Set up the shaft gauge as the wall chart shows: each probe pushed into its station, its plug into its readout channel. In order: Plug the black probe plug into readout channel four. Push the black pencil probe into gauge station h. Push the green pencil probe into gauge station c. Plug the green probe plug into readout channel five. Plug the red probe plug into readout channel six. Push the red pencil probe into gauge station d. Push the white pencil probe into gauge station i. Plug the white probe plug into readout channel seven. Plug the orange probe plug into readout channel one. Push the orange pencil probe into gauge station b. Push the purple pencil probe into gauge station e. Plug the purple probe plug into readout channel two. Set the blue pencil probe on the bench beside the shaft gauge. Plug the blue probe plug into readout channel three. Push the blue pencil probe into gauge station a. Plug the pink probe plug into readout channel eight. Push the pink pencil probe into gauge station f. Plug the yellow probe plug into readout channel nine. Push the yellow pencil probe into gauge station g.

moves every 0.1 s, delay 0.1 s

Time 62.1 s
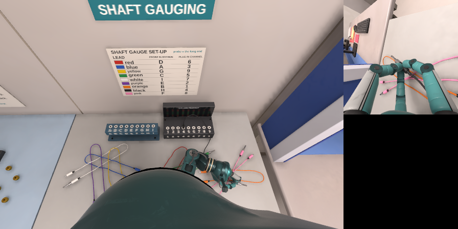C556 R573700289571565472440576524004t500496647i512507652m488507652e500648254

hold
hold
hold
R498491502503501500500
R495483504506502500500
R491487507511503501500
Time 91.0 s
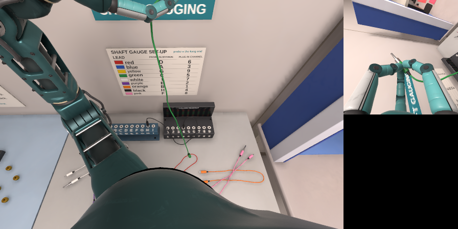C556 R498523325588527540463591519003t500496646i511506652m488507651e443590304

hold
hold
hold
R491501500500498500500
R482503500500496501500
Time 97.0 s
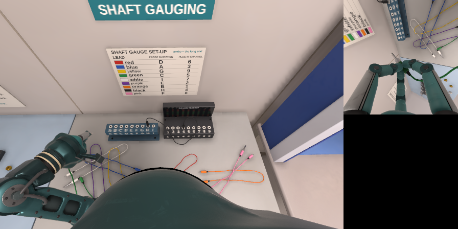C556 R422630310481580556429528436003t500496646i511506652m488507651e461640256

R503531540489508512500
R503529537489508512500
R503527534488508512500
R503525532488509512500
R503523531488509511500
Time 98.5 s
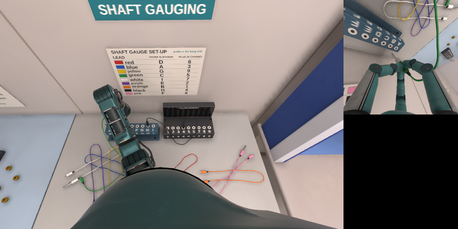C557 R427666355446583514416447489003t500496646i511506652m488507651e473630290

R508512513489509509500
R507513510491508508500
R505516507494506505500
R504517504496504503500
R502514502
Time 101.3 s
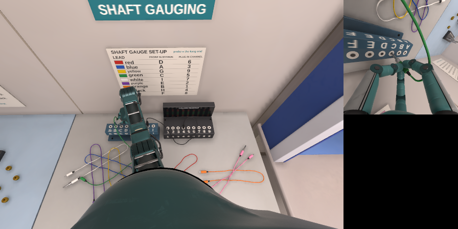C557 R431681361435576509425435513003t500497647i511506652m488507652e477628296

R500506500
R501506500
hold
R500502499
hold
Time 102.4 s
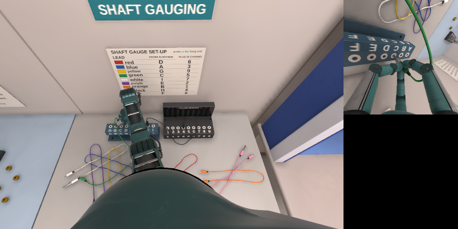C556 R431683360439579509422439514009t500490649i512507652m487507652e475626297

R496496501499500488500t500492502i507504501m494503501
R496495501499500488500i503502501m497502501
R495495501498500488500
R494496501498500488500
R494496501499500489500
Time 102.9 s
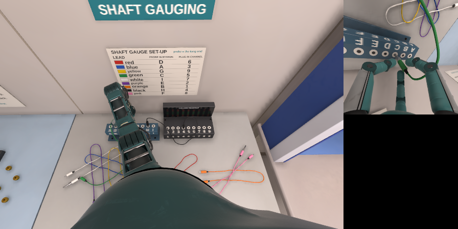C556 R429681361457590507411456515026t500479652i519511653m481511653e468620301

R496498500499499493500m501500500
Ri499500499
R500500500500500500500
hold
hold
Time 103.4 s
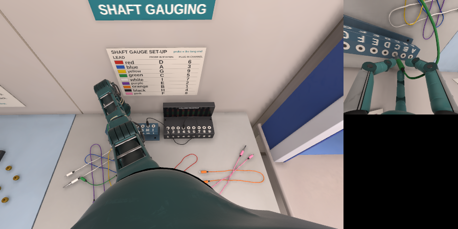C556 R428681361466594505407466515024t500479652i517510652m482510653e463614303

hold
Ri501500501
hold
hold
hold
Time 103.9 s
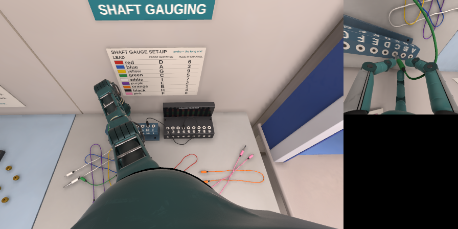C557 R428681361466594505407466515025t500479652i518510653m482510653e463614303

hold
hold
hold
hold
Rt500504500i496497500m504498500
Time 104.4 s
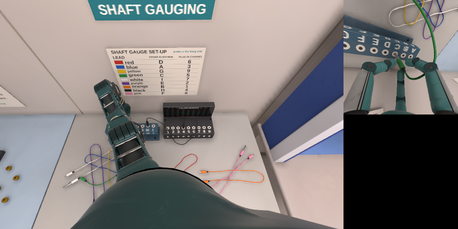C556 R428681361466594505407466515025t500479652i518510653m482510653e463614303

Ri495497500m505497500
Rt500505500i495497500
Rt500505500i495497499m505497499
Rt500505500i495497500m505497500
Rt500505500i495497500
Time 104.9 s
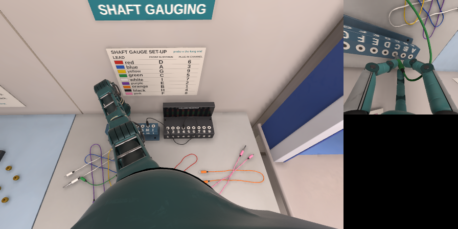C556 R428681361466594505407466515012t500485652i512507653m488507653e463614303

Rt500509495i488493493m512493493
Rt500522487i473484479m527484480
Rt500531479i462478465m537478466
Rm537479466
Rt500530480
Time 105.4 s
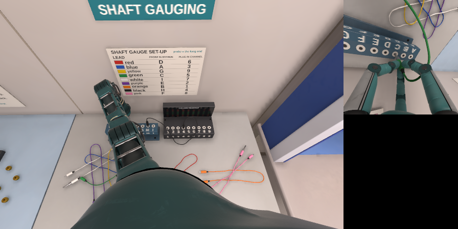C557 R428681361466594505407466515006t500489652i510506652m489506652e463614303

hold
hold
hold
R500499500
R501500499
R501504499
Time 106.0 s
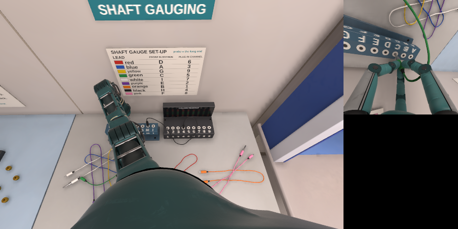C557 R428680361466594505407466515006t500489651i510506652m489506652e463614303

R501507500
R501509500
R500511499
R499512500
R500512500
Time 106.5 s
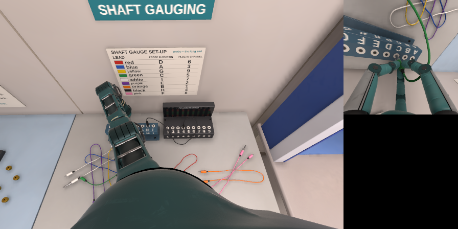C556 R428684362466594506407466515006t500489651i510506652m489506652e463614304

R500515499
R500517499
R499516500
R500515499
hold
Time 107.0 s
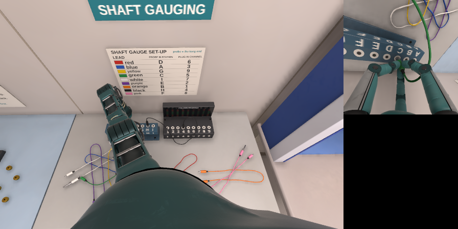C556 R428686362466594506407465514006t500490651i510506652m489506652e462612306

R500515499
hold
hold
R500511499
R500508499
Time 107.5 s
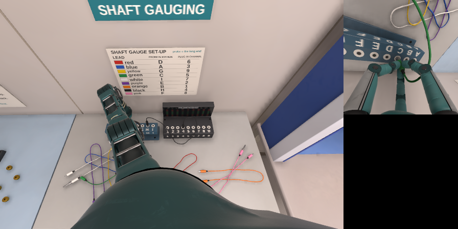C556 R428686363466594506407465514006t500490651i510506652m489506652e462612306

R500505499
R500502499
R500501499
R500500499
R500499500
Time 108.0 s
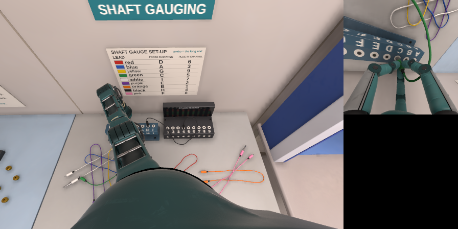C557 R429686361466594505407466515006t500489651i510506652m489506652e463613304

R500499500
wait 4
R500498500
hold
hold
R499499499t500526483i467481471m534481471
Rt500513492i481489486m519489486
Rt500496499i501500497m500500497
Rt500490501i508505500m493504500
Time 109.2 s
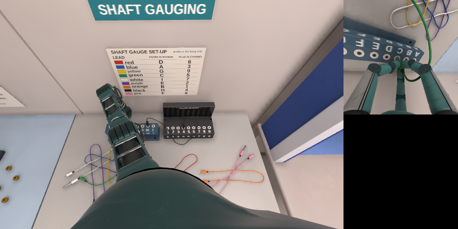C557 R428686361466594505407466515007t500488651i510506652m489506652e463614303

Rt500490501i509505500m492504500
Ri509505501m493504501
R502499499t500498501i503502501m497502501
R502496500t500501500m500500501
R503490500i499499500
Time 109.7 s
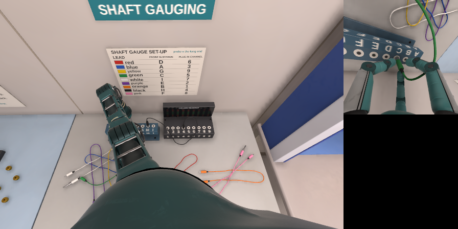C556 R429685361466594505407466515027t500478653i519511652m481511652e463614303

R504484499t500501500
R504481498
R504480499
R504485499
R503492500
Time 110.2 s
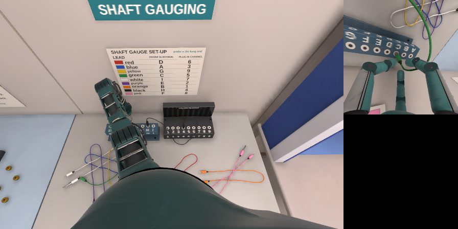C556 R430676360466594506407466515025t500479653i518511652m482510653e465617302

R501497500
hold
R500500500
hold
hold
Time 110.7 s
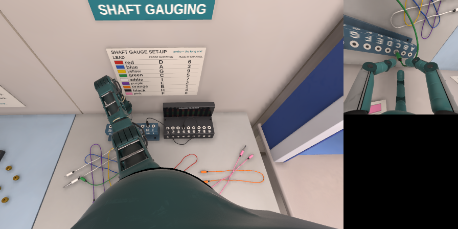C556 R431675360466594505407466515025t500479653i518511652m482510653e465617302

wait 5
R500501500
hold
R500500500
hold
R499498500t500497500i502501500m498501500
R497492501502498500500
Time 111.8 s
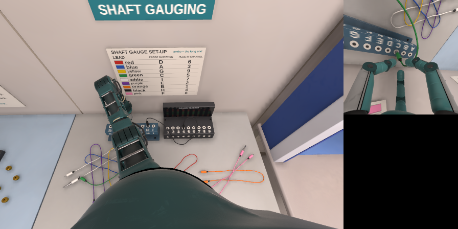C557 R431675360466594505407466515025t500479653i518511652m482510653e465617302

R493487501504496499500t500498500
R487490498507492498500
R481495494509488497500
R477499490511486496500
R476501487511485495500
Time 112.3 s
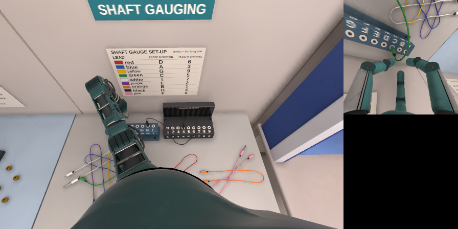C557 R424670359468594511405468497030t500477653i520512652m480512653e461620296

R477502485511485494500
R479503485512485494500
R481504484512485495500
R482505483511485495500
R484506483511485494500
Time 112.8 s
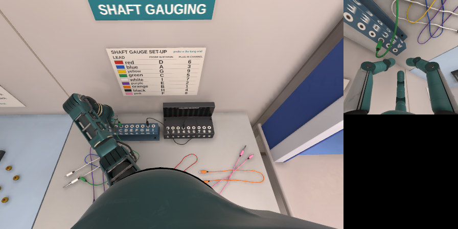C556 R413672351473593524408483465030t500477653i520512652m480512653e457627283

R486508483512485494500
R489510482512485495500
R491511482512485495500
R492512482512485495500
R493512482512485495500
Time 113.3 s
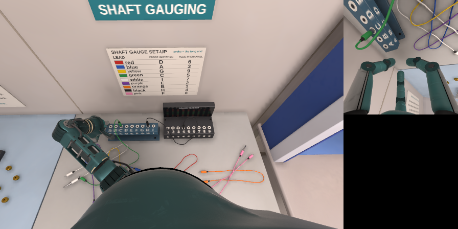C556 R406677342475590536421503438030t500477653i520512652m480512653e460636270

R494512481512485495500
R494512481511485495500
R494511481511485495500
R495510481511484496500
R495510480511484496500
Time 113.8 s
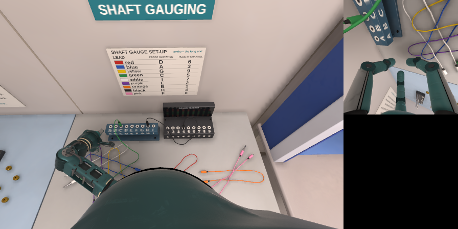C556 R403683332471583548443525421030t500477653i520512652m480512653e469642258

R495509480511484496500
R496509480511484496500
R497509480511484495500
R498509480511484495500
R498509480510484496500
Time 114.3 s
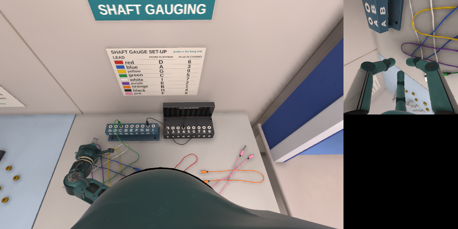C556 R400688321463575554472546416030t500477653i520512652m480512653e479646250

R498509480510484496500
R498508480510483496500
R498507480510483495500
R497506479510484495500
R496505479510484495500
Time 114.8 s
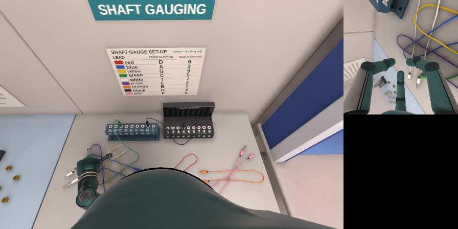C556 R399692310452569555502563422030t500477653i520512652m480512653e489648246

R495505478510483495500
R494504478510483495500
R494504477509484494500
R495505476509484494500
R495506476509484494500
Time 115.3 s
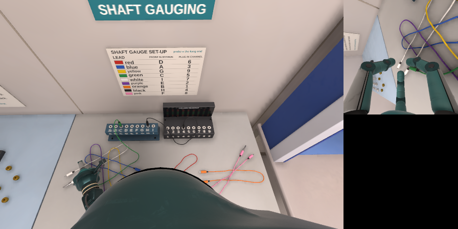C556 R395694298443565551531574441030t500477653i520512652m480512653e495648244

R496508478508485494500
R497510480507487495500
R499513484505490496500
R499514489503493497500
R500512494502496498500
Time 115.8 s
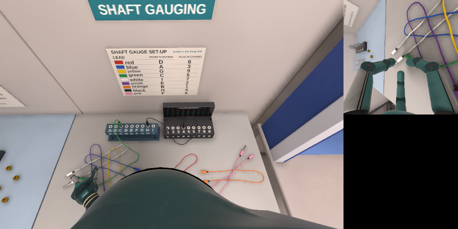C556 R394700287438564545550577460030t500477653i520512652m480512653e497648243

R499509498
hold
R500501500
hold
hold
hold
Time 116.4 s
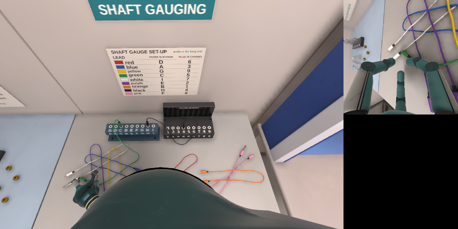C556 R394703286438564545552577462030t500477653i520512652m480512653e496648243

hold
hold
R497506507
R495512514500499500500
R494514516
R493514515499499500500
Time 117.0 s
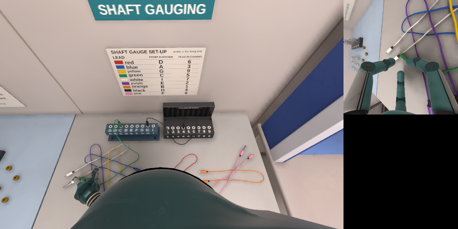C556 R392707291438564544553577463030t500477653i520512652m480512653e492648245

R494513511
R496512506
R498510502
R498508500
R497506500
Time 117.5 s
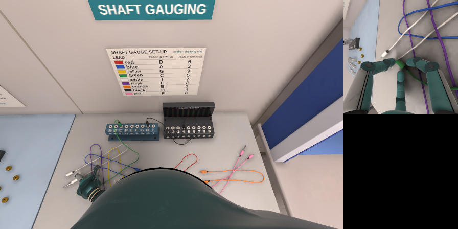C556 R390712294437564544552577463029t500477653i519511652m481511652e484648247

R496505502
R494504503m498501500
R493504503i502501502
R495504502i503502502m497502501
Rm496502502
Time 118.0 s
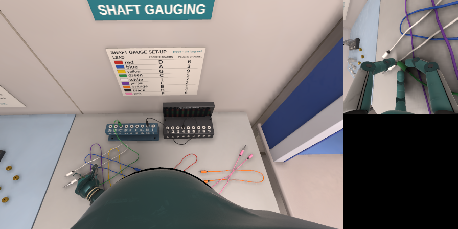C556 R387713295437564544552577463026t500477653i517510651m482510651e481647248

Ri505503502
Rm495503502
Ri506503502
Ri506504503m494503502
Ri507504503
R500504500m494504503
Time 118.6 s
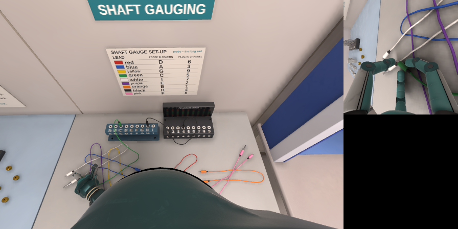C556 R387712295437564544552577463027t500477653i518511652m481511652e481647248

Ri507504503
Ri508504503
Rt500503500i501501502m499501502
Rt500509500i494497501m506497501
Rt500510500i493496500m508496500
Rt500505498i493496497m507496497
Rt500509495i487493493m513493493
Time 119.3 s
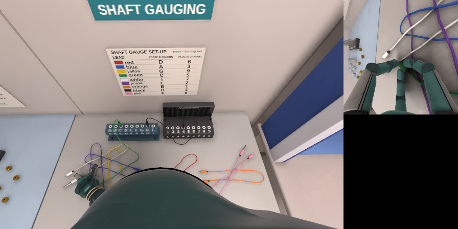C556 R387713295437564544552577463013t500486652i513508652m487508653e481647248

Rt500513493i482489489m518490489
Ri482489490m518490490
hold
Rt500503499
hold
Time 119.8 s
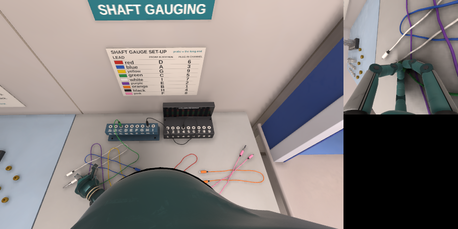C556 R387713295437564544553577463004t500496647i511507652m488507652e480647248

hold
Ri482490489m518490489
hold
R500500500
R500496500
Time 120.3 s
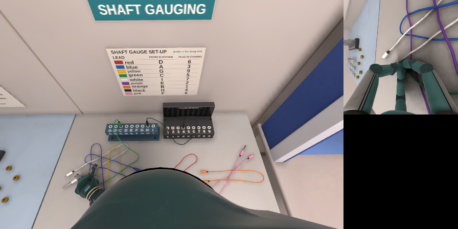C556 R387713295437564544553576463004t500497647i511507652m488507652e481647248

R500491500
R500487500
R501484499
R501481499
R500481500
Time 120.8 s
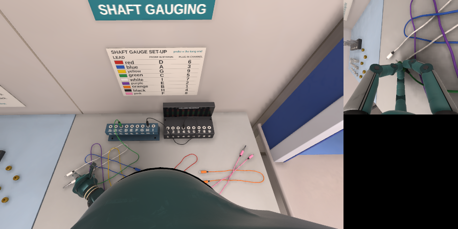C556 R387706295437565543553576463003t500497647i511507652m488507652e487648246

R500484500
R500488500
R500492500
R499495500
hold
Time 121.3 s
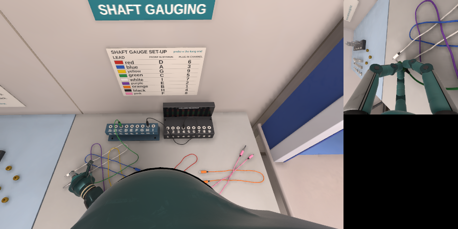C556 R387700295437565543553576463003t500497647i511507652m488507652e490648245

hold
hold
R504490504500502501500
R509481508498504502500
R519481515494509504500
R529484522491515506500
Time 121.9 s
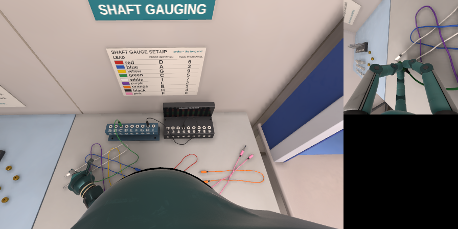C556 R390695297438564545549576458003t500497647i511507652m488507652e494648244

R537489526489518507500
R541493526488519508500
R542496524487520507500
R542497522487520507500
R542497519487520507500
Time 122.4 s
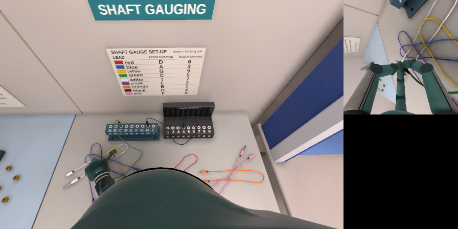C557 R411690311445567550520568430003t500497647i511507652m488507652e504648239

R543496517487520506500
R542494516487520506500
R541493515487520506500
R540491514487520506500
R540489514487520506500
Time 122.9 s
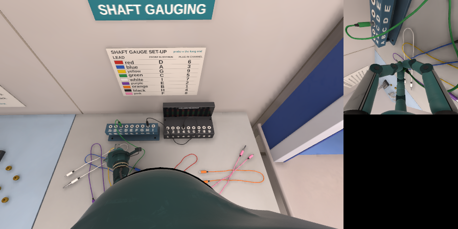C556 R434687320455574550483548414003t500497647i511507652m488507652e508647233

R542488514487520506500
R543487513487520506500
R545488511487520506500
R546490510487520506500
R547491507487520506500
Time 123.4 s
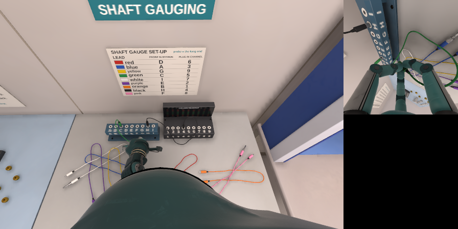C556 R458681326463581546447522418003t500497647i511507652m488507652e504647230

R548492505487520506500
R548493505487520507500
R548493505487520507500
R548492507488520508500
R549491511489520509500
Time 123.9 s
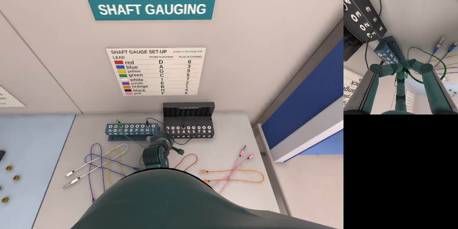C556 R484677329467586538419495441003t500497647i511507652m488507652e497648237

R552491517489520509500
R553490522489520510500
R551491526489519511500
R548493529490518511500
R542497530490518512500
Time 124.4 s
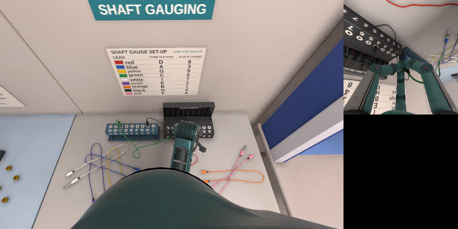C557 R512672340462586533408468477003t500497647i511507652m488507652e503646263

R533502529489517514500
R524506527489516515500
R517510526488515515500
R510514523488515514500
R505517520488515513500
